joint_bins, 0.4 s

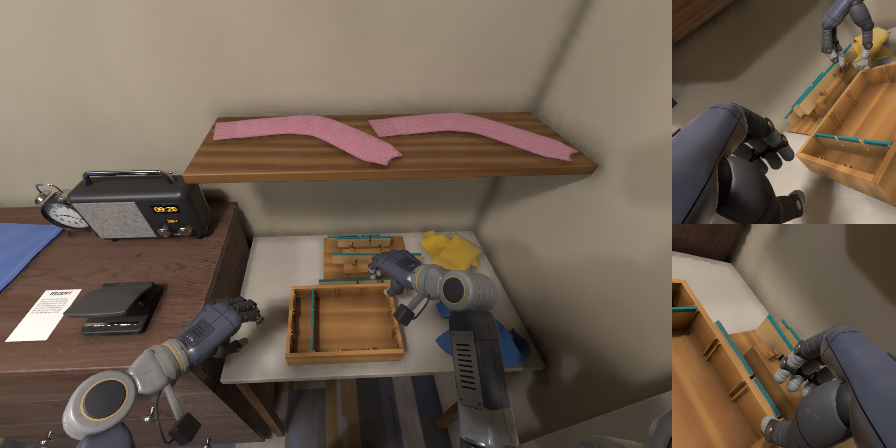R joints 12 5 -8 110 30 -70 -34, 487 -133 906, 24 14 -96, 82 50 28, 32, tips 15 24 124, 21 71 125, 4 70 125, -13 71 122, -28 73 109. L joints 9 -20 15 128 60 -72 -59, 369 152 937, 37 -29 -88, -70 54 -47, 29, tips 15 -25 124, 21 -69 125, 4 -69 125, -12 -70 122, -28 -72 109. Torso joints 609. Base. Head -3 44. Camera 114 -4 1473, 71 -4 -70, -5 -100 0

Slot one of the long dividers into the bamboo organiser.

127 120 130 130 97 155 163 85 128 128 128 128 128 128 128 128 128 128 128 128 128 128 128 128 128 128 128 128 128 128 78 128 128 128 128 128 128 128 128 128 128 128 128 128 128 128 128 128 128 128 128 128
